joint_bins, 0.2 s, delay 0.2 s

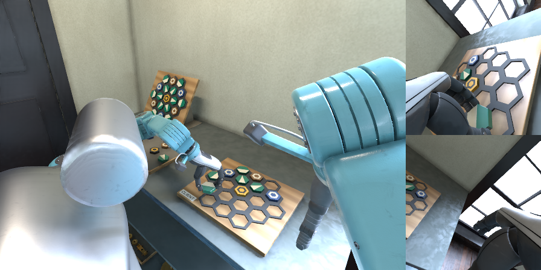R joints 155 59 -64 107 99 -116 50, 482 -297 296, 0 0 -100, 100 0 0, 96, tips 15 -12 123, 21 106 124, 4 106 125. L joints 121 32 -71 126 70 -96 73, 534 62 75, 0 0 -100, -95 30 0, 39, tips 15 -20 124, 21 -74 125, 4 -74 126. Torso joints 28. Base. Camera 199 -374 550, 51 73 -46, 83 -56 3

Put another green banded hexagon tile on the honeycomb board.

128 128 128 128 128 128 128 255 128 128 128 128 128 128 128 128 128 129 104 123 106 120 129 130 65 128 128 128 128 128 128 128 128 128 128 128 128 128
